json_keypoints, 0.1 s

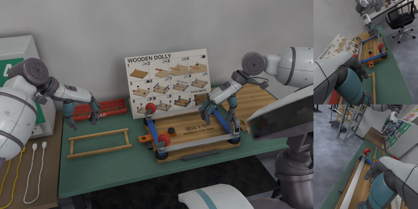R 638 -87 135, 0 0 -100, 7 100 0, 68, tips 21 15 153, 30 103 155, 6 103 155. L 658 432 214, 0 0 -100, -34 94 0, 42, tips 21 -27 153, 29 -90 155, 5 -89 155. Base. Camera -89 341 771, 80 -19 -57, -25 -97 -3
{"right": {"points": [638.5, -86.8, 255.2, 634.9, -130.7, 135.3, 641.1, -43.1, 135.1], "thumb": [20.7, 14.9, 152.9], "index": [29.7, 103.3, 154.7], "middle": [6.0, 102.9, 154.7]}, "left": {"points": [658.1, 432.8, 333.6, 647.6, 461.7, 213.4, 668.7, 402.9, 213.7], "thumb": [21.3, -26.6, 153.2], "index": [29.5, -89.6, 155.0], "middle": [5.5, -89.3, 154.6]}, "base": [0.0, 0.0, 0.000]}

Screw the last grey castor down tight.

{"right": {"points": [634.8, -85.3, 275.5, 631.7, -125.4, 155.6, 637.0, -45.6, 155.4], "thumb": [21.2, 19.3, 153.4], "index": [29.7, 98.3, 154.8], "middle": [6.0, 98.0, 154.7]}, "left": {"points": [657.7, 433.0, 333.7, 647.3, 461.7, 213.6, 668.3, 403.3, 213.9], "thumb": [21.1, -27.0, 153.2], "index": [29.5, -89.3, 154.3], "middle": [5.5, -89.7, 154.6]}, "base": [0.1, 0.0, 0.000]}
